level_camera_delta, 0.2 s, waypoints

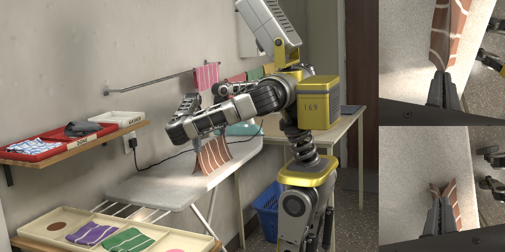R 104 518 1901, -1 100 1, 85 1 -53, 2. L -19 519 1714, -1 100 0, 84 1 -54, 2. Base. Camera 1513, -2 24 97, 99 10 0

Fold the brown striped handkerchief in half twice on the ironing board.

R515486491501500501498 L515487490501500501499 B500500500
